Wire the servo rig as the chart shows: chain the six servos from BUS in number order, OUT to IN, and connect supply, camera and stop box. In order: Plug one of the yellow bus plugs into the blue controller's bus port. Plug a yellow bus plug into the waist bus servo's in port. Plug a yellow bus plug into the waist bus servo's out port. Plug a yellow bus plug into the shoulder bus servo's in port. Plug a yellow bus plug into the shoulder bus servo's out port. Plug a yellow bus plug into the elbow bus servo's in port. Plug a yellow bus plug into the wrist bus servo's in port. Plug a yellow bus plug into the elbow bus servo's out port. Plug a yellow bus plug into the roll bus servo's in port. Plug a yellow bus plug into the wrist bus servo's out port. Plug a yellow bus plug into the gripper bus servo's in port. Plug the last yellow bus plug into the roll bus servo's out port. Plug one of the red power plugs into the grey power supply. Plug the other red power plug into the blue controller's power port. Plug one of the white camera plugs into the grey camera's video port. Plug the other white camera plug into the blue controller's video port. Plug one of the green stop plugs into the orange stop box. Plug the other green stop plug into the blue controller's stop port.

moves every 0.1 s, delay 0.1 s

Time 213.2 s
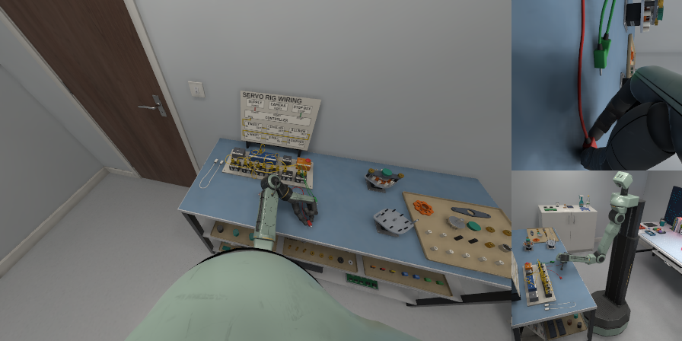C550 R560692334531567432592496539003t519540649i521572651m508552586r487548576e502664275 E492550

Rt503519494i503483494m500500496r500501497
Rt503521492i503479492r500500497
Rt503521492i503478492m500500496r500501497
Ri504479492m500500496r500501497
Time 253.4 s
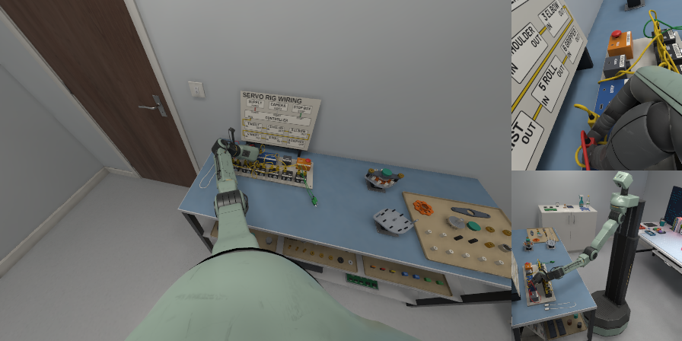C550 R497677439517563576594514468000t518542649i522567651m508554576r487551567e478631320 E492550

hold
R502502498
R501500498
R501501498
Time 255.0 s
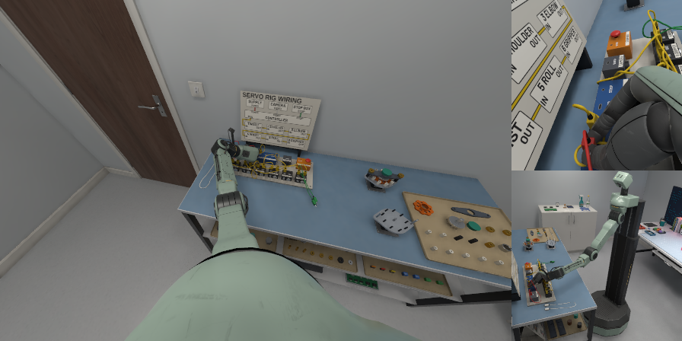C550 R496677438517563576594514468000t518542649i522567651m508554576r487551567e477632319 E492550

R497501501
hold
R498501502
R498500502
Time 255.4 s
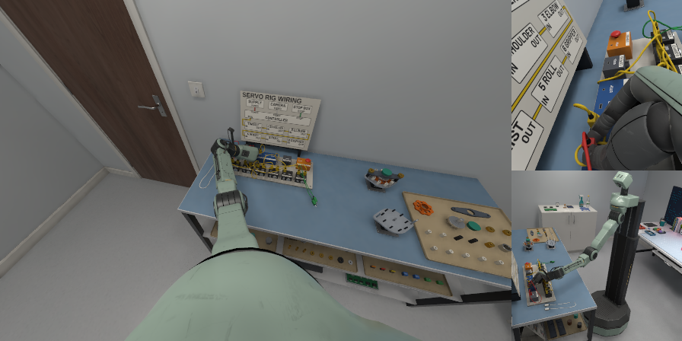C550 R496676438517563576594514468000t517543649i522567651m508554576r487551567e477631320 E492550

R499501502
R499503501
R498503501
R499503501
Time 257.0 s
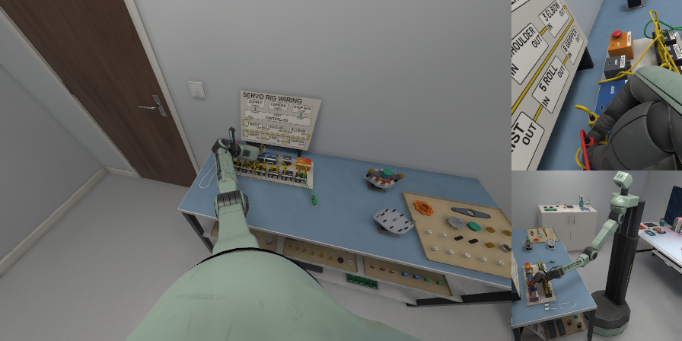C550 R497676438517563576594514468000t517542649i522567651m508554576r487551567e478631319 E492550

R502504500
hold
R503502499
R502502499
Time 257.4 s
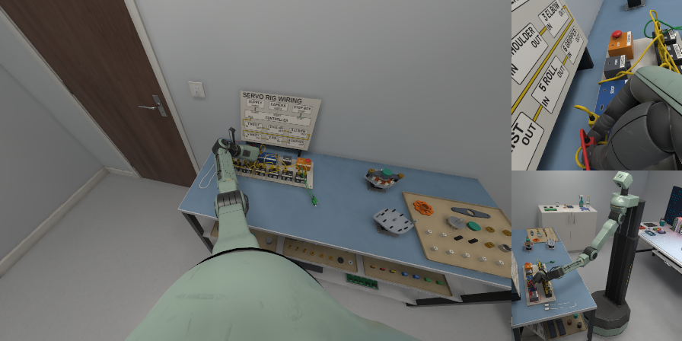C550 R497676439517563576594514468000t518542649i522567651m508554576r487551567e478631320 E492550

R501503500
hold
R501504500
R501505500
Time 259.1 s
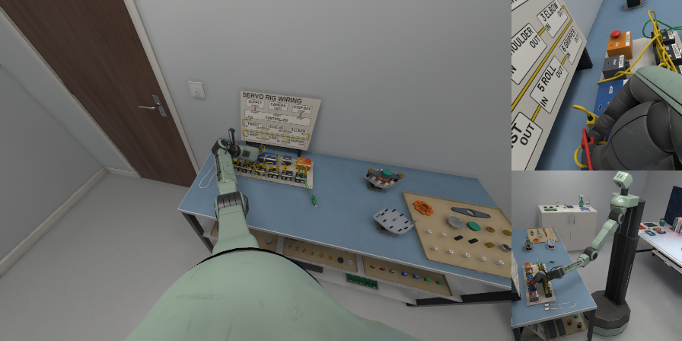C550 R497677438517563576594514468000t519542649i522567651m508554576r487551567e478632319 E492550

hold
R500504499
R499503497
hold
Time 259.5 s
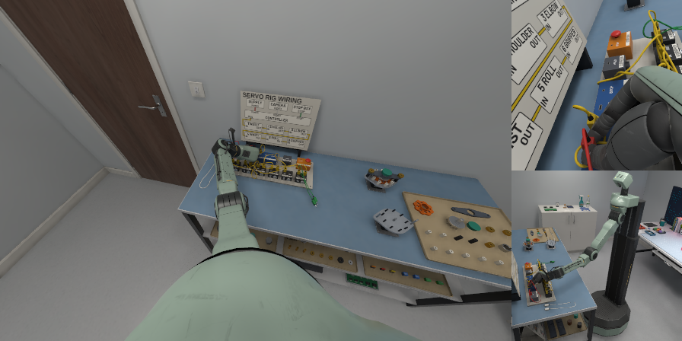C550 R497677438517563576594514468000t519542649i522567651m508554576r487551567e478632319 E492550

R499502499
R498501499
R498502499
R497501500
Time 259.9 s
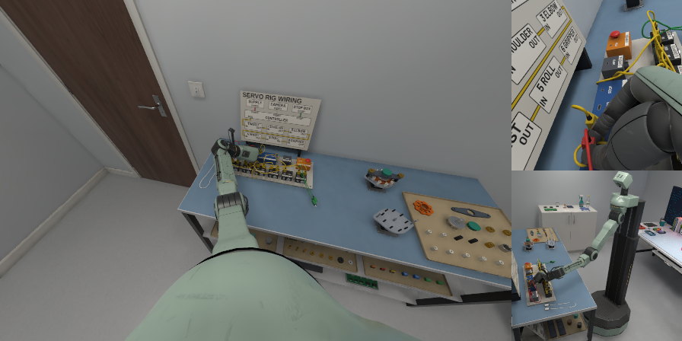C550 R496676437517563576594514468000t519543649i522567651m508554576r487551567e478632318 E492550

R496500500
R497501500
R497501501
R496501501
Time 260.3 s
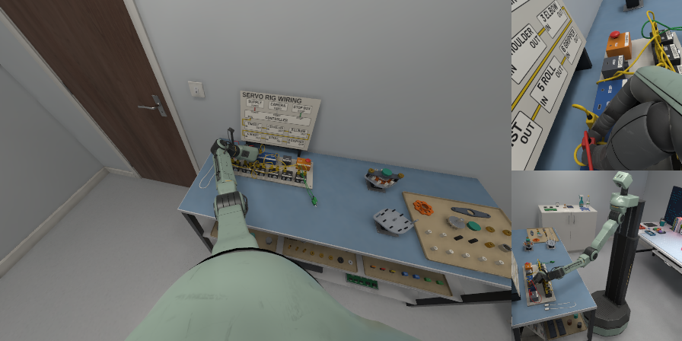C550 R496676437517563576594514468000t518543649i522567651m508554576r487551567e477632319 E492550

hold
R497503500
R498504500
R499504500
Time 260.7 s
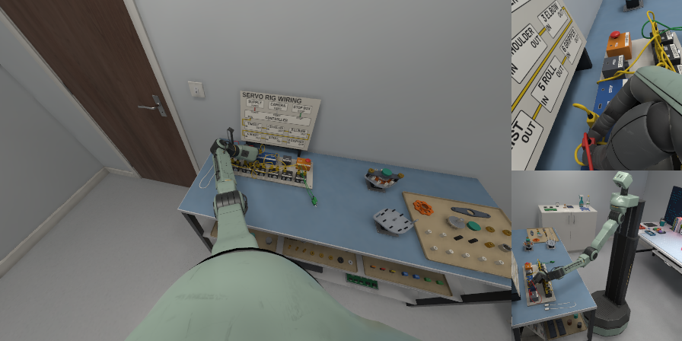C550 R495676438517563576594513467000t517543649i522567651m508554576r487551567e477631319 E492550

R499505501
hold
R499505500
R498504501
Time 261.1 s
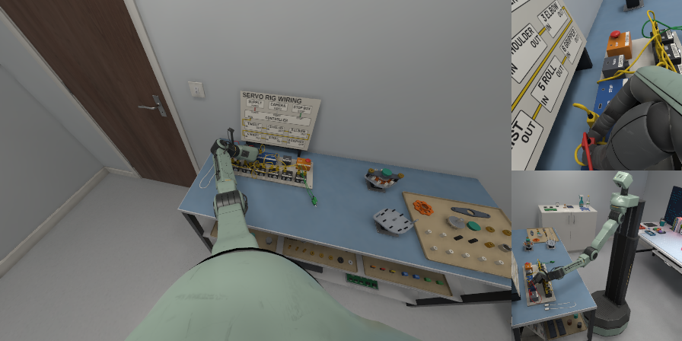C550 R496676438517563576594514468000t518543649i522567651m508554576r487551567e477631320 E492550

R497503502
R497503502
R497503502
hold
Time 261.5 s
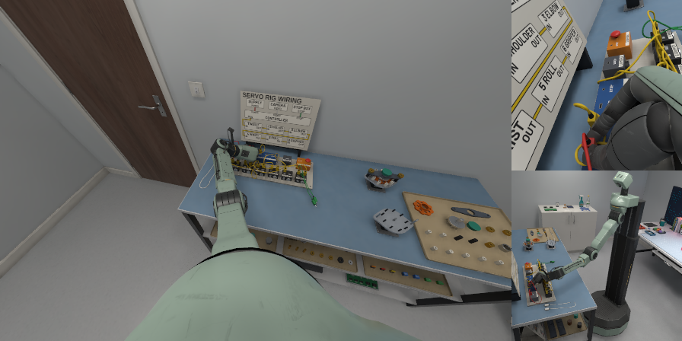C550 R496676438517563576594514467000t517543649i522567651m508554576r487551567e477631320 E492550

hold
R499504503494498503500
R500505504490498505500t506532487i505470486r500500501
R499508503492499504500t506536485i506466483
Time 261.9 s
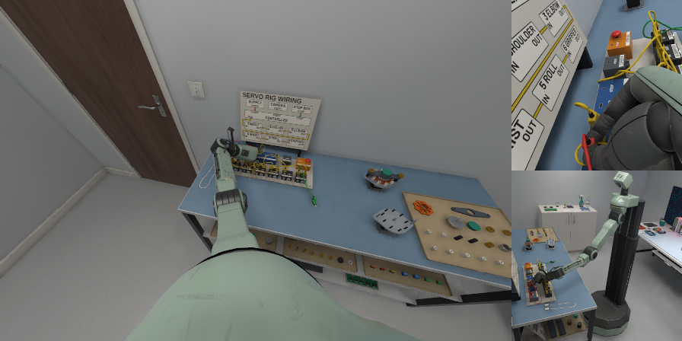C550 R496676439516565574594514468000t517543649i522567651m508554576r487551567e477629321 E492550

R499510502
R499511500
R498513500
R498515500
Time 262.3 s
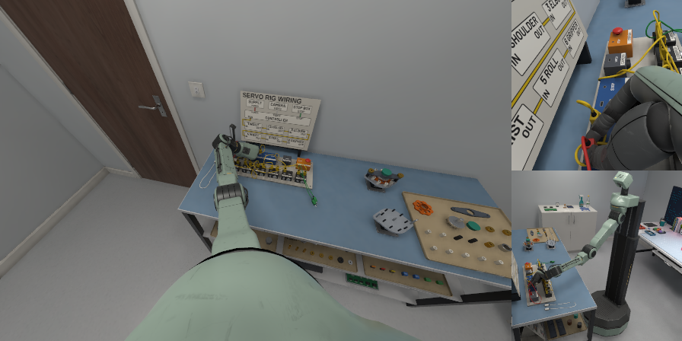C550 R496677440513570570593515468000t516543649i523566651m508554576r487551568e478626324 E492550

R499517500
R499518501
R499520501
hold
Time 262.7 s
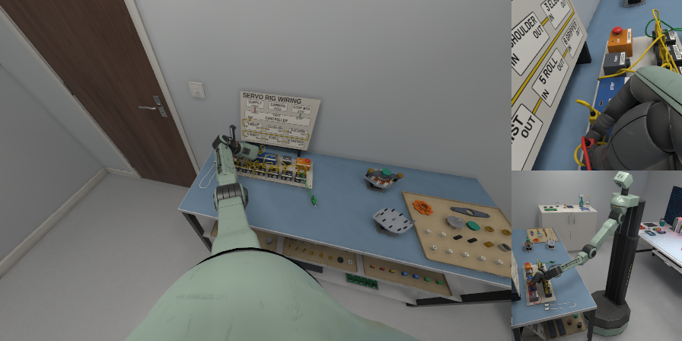C550 R496677440514569571593515468000t516543649i523565651m508554576r487551568e477626325 E492550

hold
hold
R500519501
R501519501
R502519501
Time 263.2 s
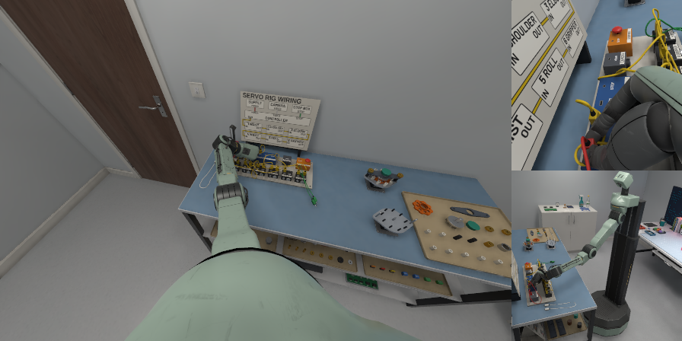C550 R496677440514569571593515468000t516543649i523565651m508554576r487551568e477626325 E492550

R502517501
hold
R501515501
hold
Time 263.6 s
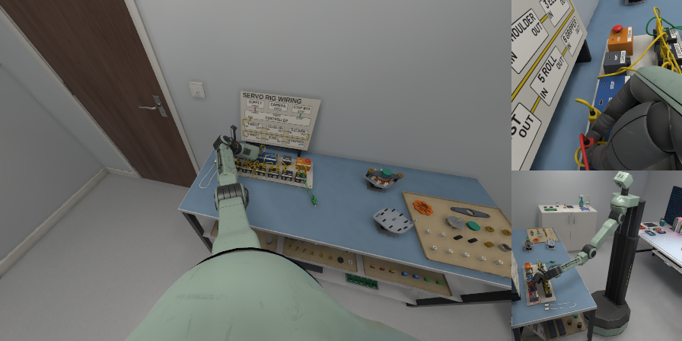C550 R496678440513570571593515468000t517542649i523565651m508554576r487551568e478626325 E492550

hold
R502516501
R503517501
hold
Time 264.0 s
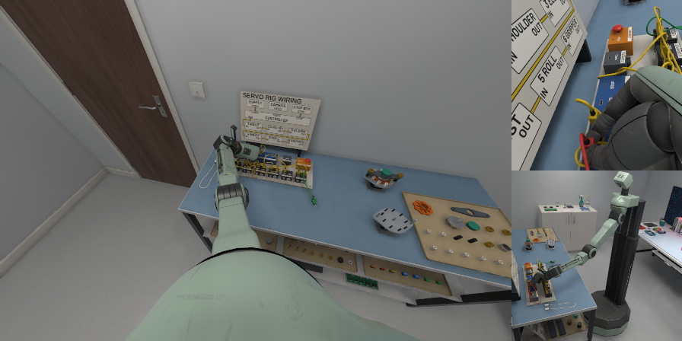C550 R497678440513570571593515468000t517542649i523565651m508554576r487551568e478626325 E492550

hold
R500510501499500500500t506534486i505471486m500500501
R498504500t504520493i502485493m500499506r500498505
R497503500499499500500t503503498i499501498m500500507r500499506
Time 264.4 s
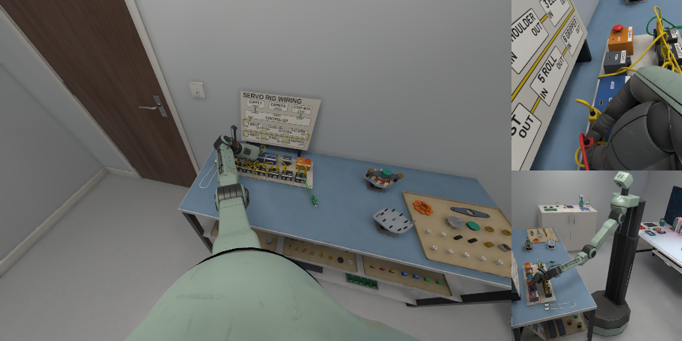C550 R497678440513569571593516468000t517542649i523566651m508554576r487551568e478627324 E492550

R498502498t503497500i499507500m499498510r500497509
R498499495500500500500t503496500i498507500m499499509r500498509
R498493493t502496500i499506500m500498505r500499508
R498484488t501498500i499504500m500500503r500500504
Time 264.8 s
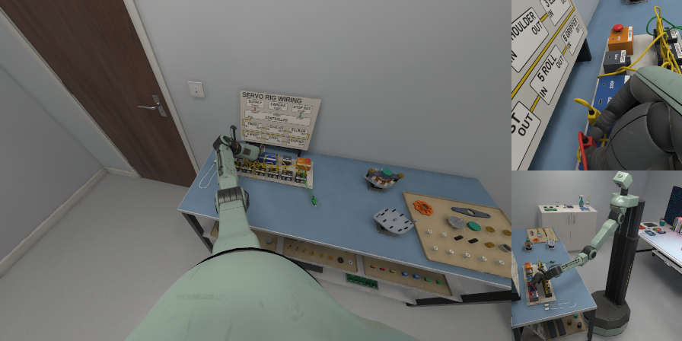C550 R496678438512570571594516469003t519540649i521572650m508552587r487548577e478629321 E492550

R496474483499498498500i500501500r500501500
R488465482496489489500t500501500i500499500
R478461484493480479500
R468470488490473473500
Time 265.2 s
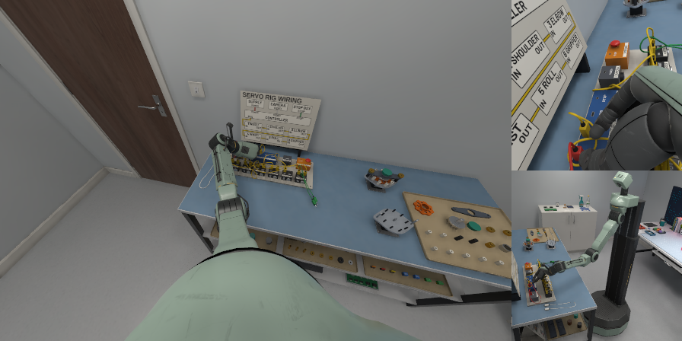C550 R493667431511571569597508475006t520538649i521575650m508552590r487549580e478637314 E492550

R462481493489469469500
R461490496490468468500
R463495496490469469500
R465497496490470470500
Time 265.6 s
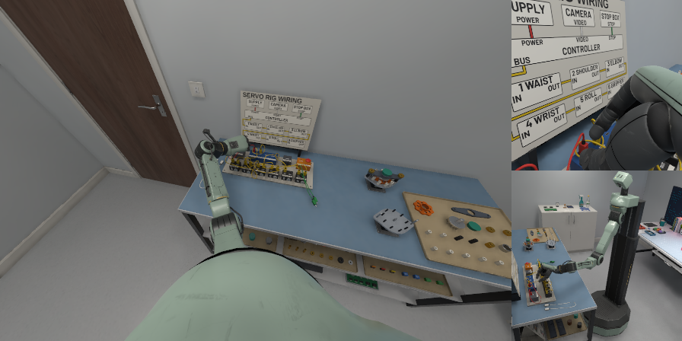C550 R478657427515576563591465521005t520539649i521574650m508552590r487549580e474645303 E492550

R467498497491471472500
R470499497491472474500
R472500497491474475500
R474501497492475476500
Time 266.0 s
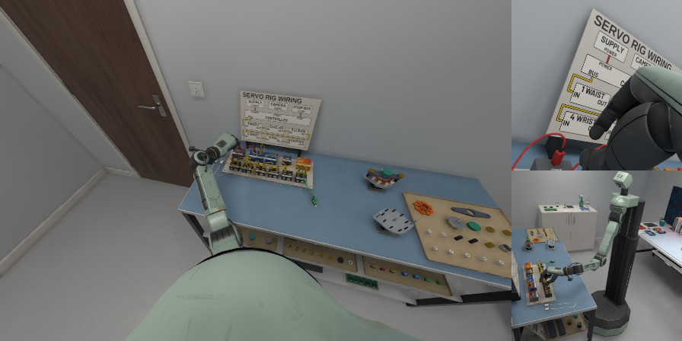C550 R464657425522578558552440561005t520539649i521574650m508552590r487549580e474651295 E492550

R474501497493476478500
R475502497493477479500
R477503497493478480500
R477504498493479481500
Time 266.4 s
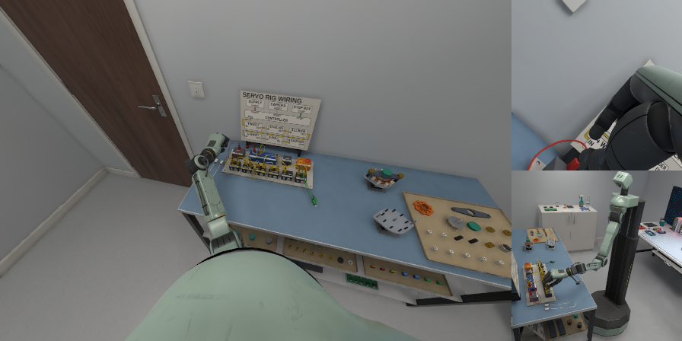C550 R453657424529577558504439579005t520539649i521574650m508552590r487549580e475654291 E492550

R477506498492479480500
R476509497492478480500
R476511497492478480500
R476515497492478479500
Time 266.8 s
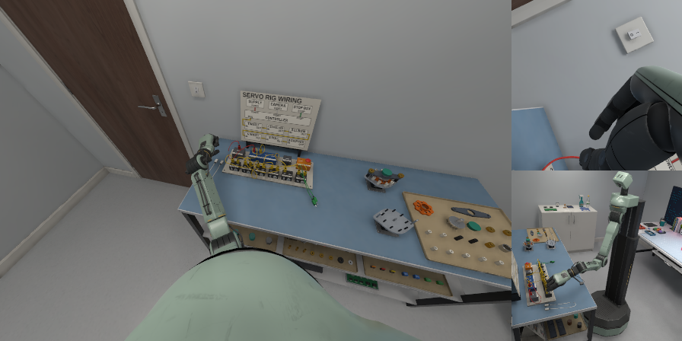C550 R443660423534574559461454580005t520539649i521574650m508552590r487549580e475654291 E492550

R476521498492477479500
R478526499492477480500
R485528501493480482500
R491526504494484486500
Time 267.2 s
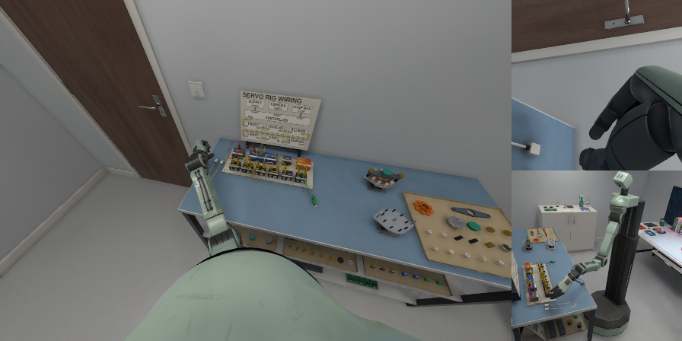C550 R433668422537569562426482565005t520539649i521574650m508552590r487549580e473652293 E492550

R496517503496491492500
hold
R500500500
hold
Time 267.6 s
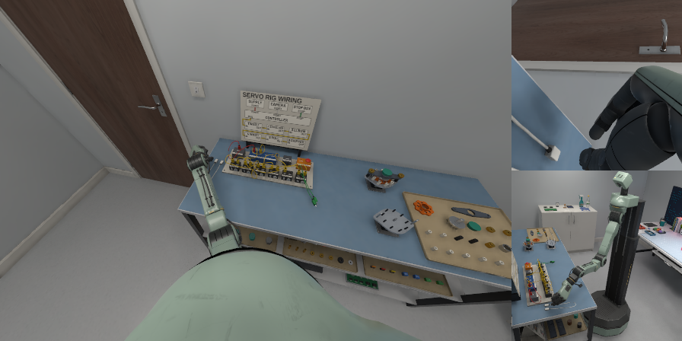C550 R431676422538567564416497554005t520539649i521574650m508552590r487549580e473650296 E492550

R501501501500499501500t500498500i500502500
R504510501500496500500t500497500
R507520501500492500500
R509526502500490501500
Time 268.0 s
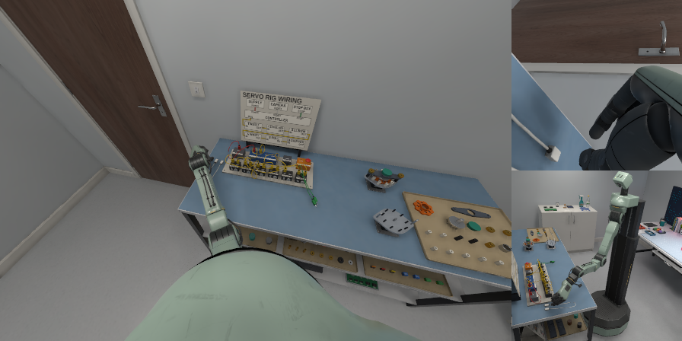C550 R432677423536567565414496551007t520538649i521575650m508552590r487549580e474651296 E492550

R508527502500490501500t500499500
R505524501500493500500
R503519501
R502512504
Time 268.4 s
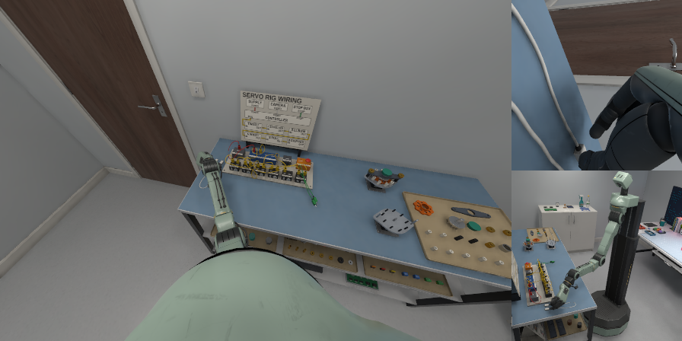C550 R434689424526567569408496539009t520536649i521575650m508552590r487549580e478652295 E492550

R503504509
R504500511
R504501510
R503501505
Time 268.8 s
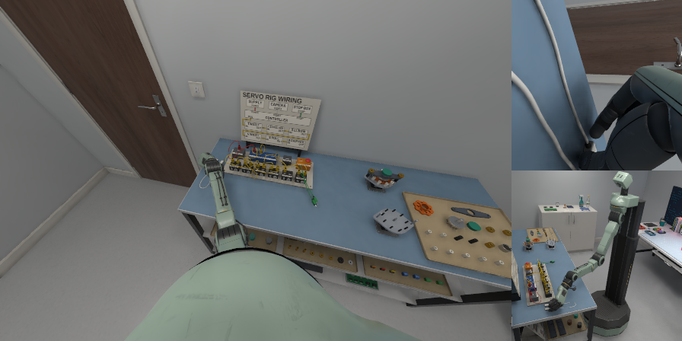C550 R436692427526568569408496539009t520536649i521575650m508552590r487549580e478651298 E492550

hold
R500500500
hold
Rt500502500i500499500
Rt500505500i500496500
hold
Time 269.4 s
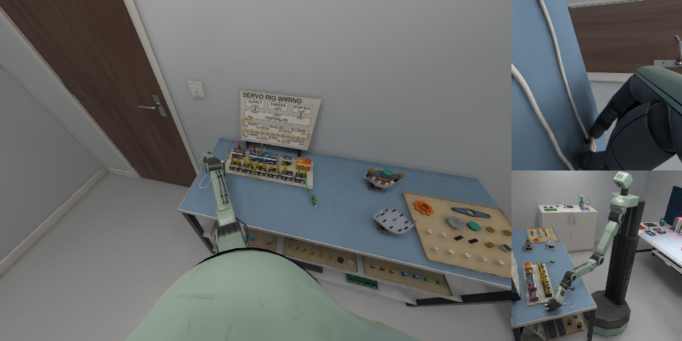C550 R436692429526568569408496539008t519536649i521575650m508552590r487549580e478650299 E492550

Rt500505500i500496500
Rt500501500i500499500
Rt501508498i501492498m500500498r500500498
Rt502515495i503485495m500499496r500500496
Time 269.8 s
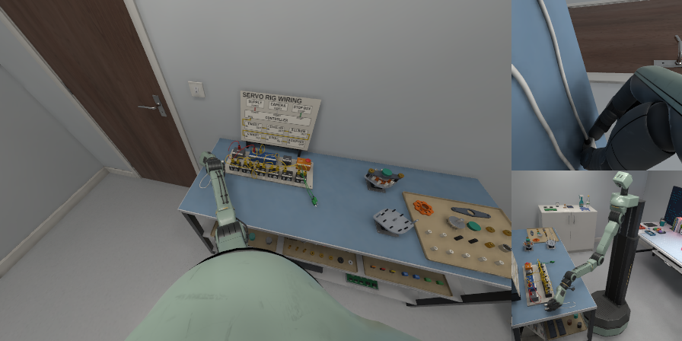C550 R436692429526568569408496539003t519540649i521573650m508552590r487549580e478650299 E492550

Rt502520493i503481493
Rm500500496r500500496
Rt502519493i503480492m500500496r500500497
Rm500500496r500500497
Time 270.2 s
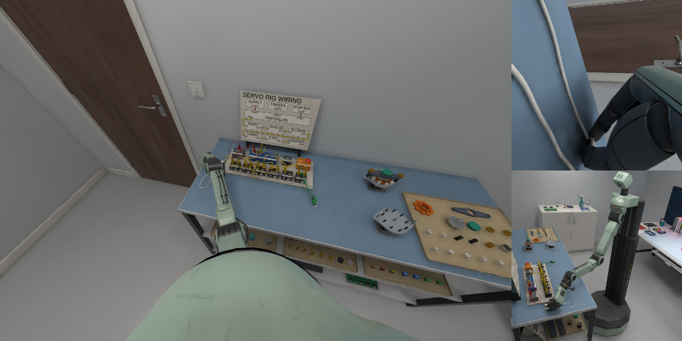C550 R436692429526568569408496539000t519542648i521571650m508552585r487549575e478650299 E492550

Rm500500496r500500497
hold
R500497500m500500496r500501497
R501484499
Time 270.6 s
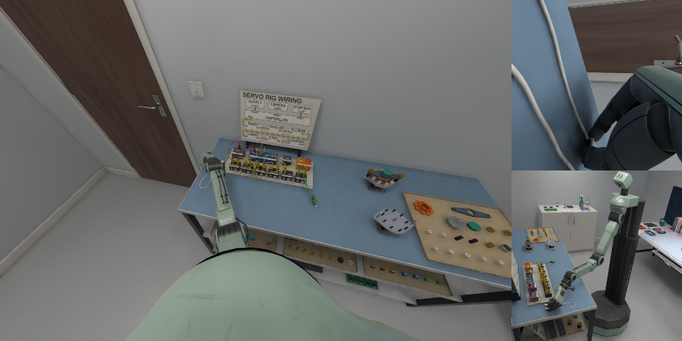C550 R436692429526568569408496539000t519542648i521571650m508552581r487549572e478650299 E492550

R502468499501502502500m500500497r500501497
R505457497503510509500i503481493m500501498r500501497
R509452494505517516500
R511455492506519518500m500501498r500501499
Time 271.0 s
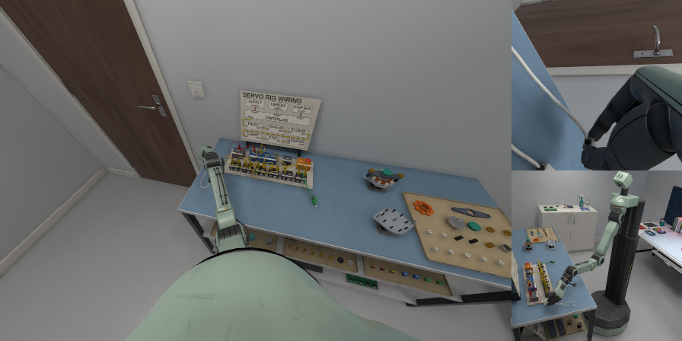C550 R438677427526568568413486548001t519542648i521571650m508553577r487551568e479651297 E492550

R511463493506520518500
R511469493506520518500
R510470493507519517500
R510472493507519517500
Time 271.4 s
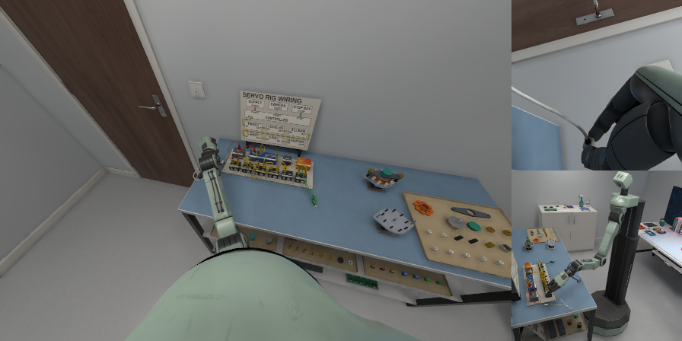C550 R443661424527570566438459567001t519542648i521571650m508553576r487551568e479655291 E492550

R510473494506519517500
R509474494506519517500
R508474495507520518500
R508473495507521519500
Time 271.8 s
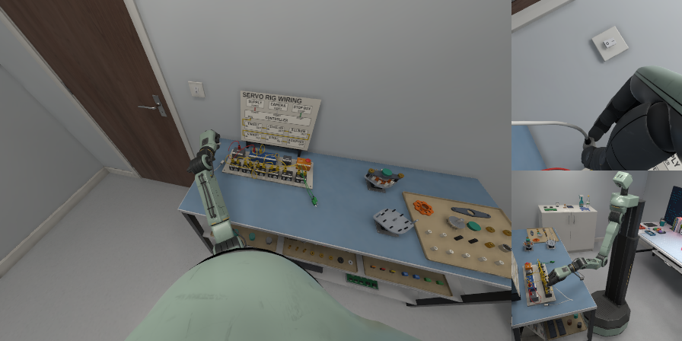C550 R447649421526571565473440576001t519542648i521571650m508553576r487551568e477656288 E492550

R508472495507522519500
R508470495507523520500
R508467495507525522500
R507463495508527525500
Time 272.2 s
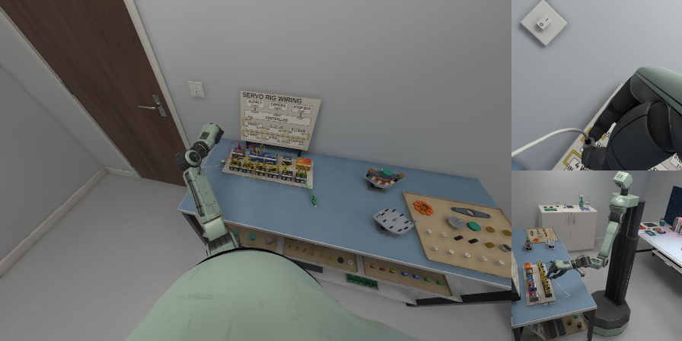C550 R451636419525572564519431570001t519542648i521571650m508553576r487551568e472654290 E492550

R508459495509531528500
R507456495510533529500
R507454496510533529500
R507454496509532529500
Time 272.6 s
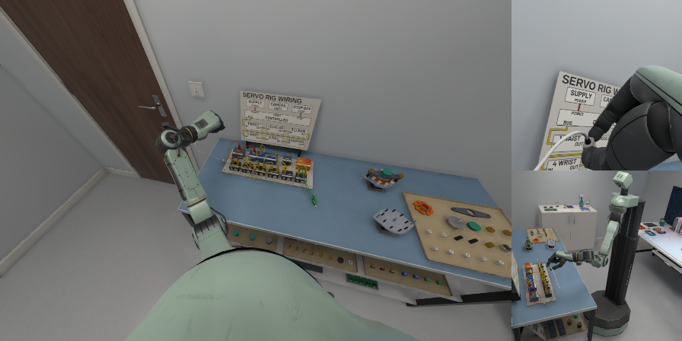C550 R454618416523573564573444538001t519542648i521571650m508553576r487551568e462643301 E492550

R511451495509532530500
R517450493509531530500
R532455490513525526500t504519494m500501500
R548464488518518521500
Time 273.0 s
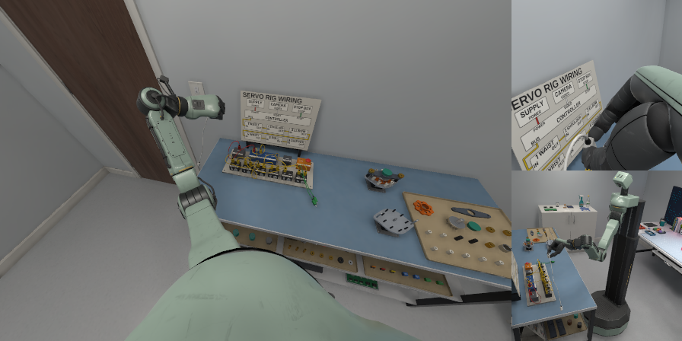C550 R461597414519572567598482492001t519542648i521571650m508553576r487551568e453621317 E492550

R559479488514511513500
R562492489506506505500
R542499493501503500500
R516500498
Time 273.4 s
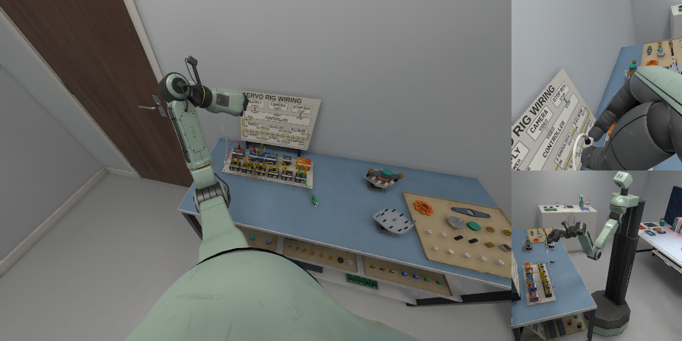C550 R482589410518563575597501476002t519542648i521571650m508554576r487551568e463622321 E492550

R501500500499501499500
hold
hold
hold
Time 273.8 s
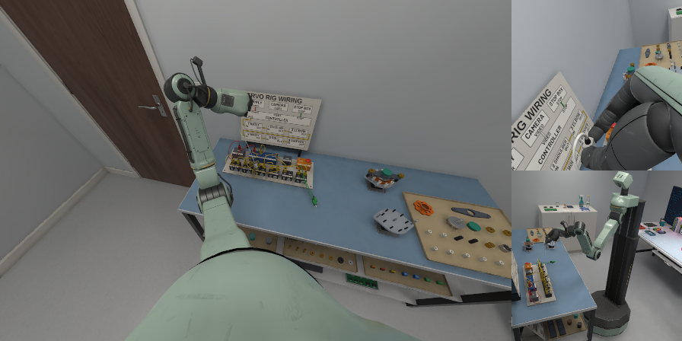C550 R487589409519564575597500475002t519542648i521571650m508554576r487551568e466623321 E492550

R500499500
hold
hold
hold
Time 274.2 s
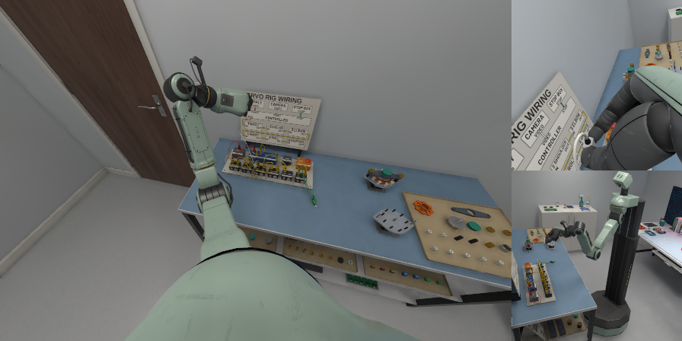C550 R487589409519564575597500475002t519542648i521571650m508554576r487551568e465623322 E492550

hold
hold
hold
R527500495499502500500
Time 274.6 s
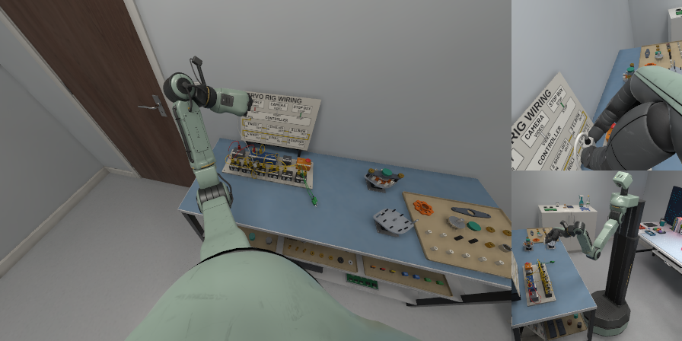C550 R487589409519564575597500475002t519542648i521571650m508554576r487551568e465623321 E492550

R554501489499503500500
R567502488498502500500
R568502489498502500500
R565501489498503501500
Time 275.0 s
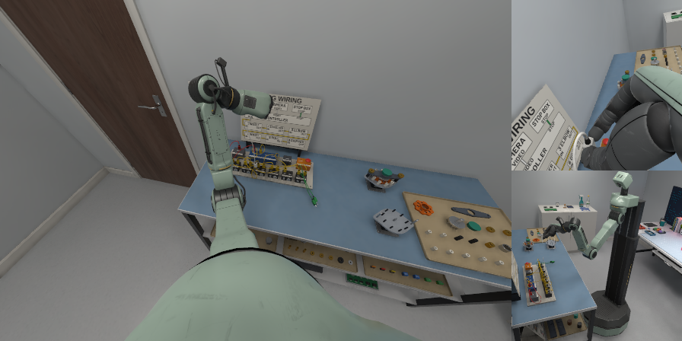C550 R509589405521565573596499472002t519542648i521571650m508554576r487551568e475627322 E492550

R563501488498503501500
R565501488498502501500
R567502489498502502500
R567502489498502503500
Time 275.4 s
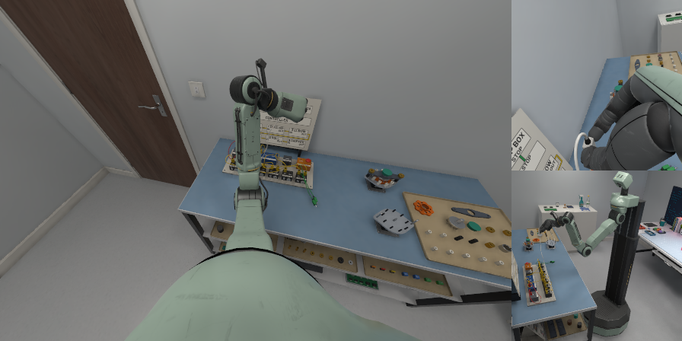C550 R539590400522568570595500469002t519542648i521571650m508554576r487551568e494629324 E492550

R566501489497502503500
R565500489497502503500
R564500488498502503500
R565501488498501502500
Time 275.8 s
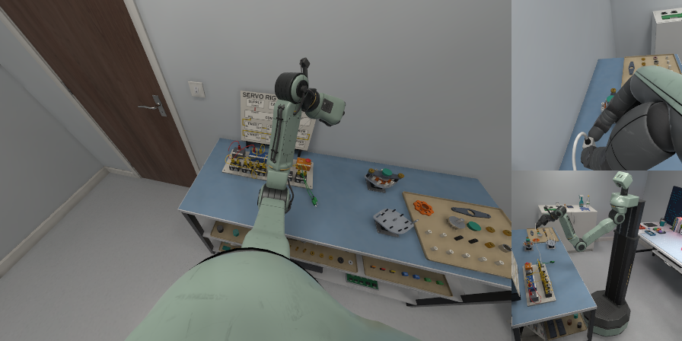C550 R568591395520572566594504467002t519542648i521571650m508554576r487551568e514627323 E492550

R566503489
R565507490
R558515491
R536534497
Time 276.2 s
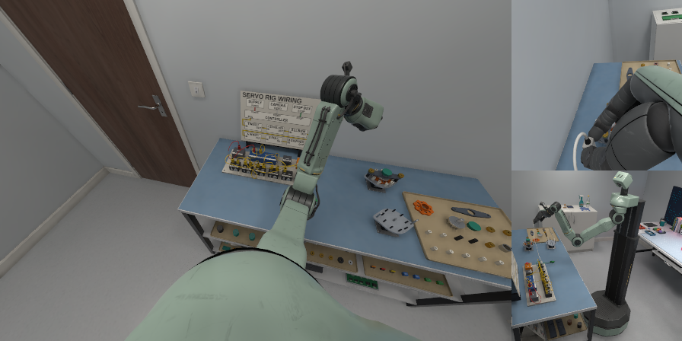C550 R597594390519574565594505466002t519542648i521571650m508554576r487551568e533625319 E492550

R510552505
R486560511
R471560514
R464556515500501500500
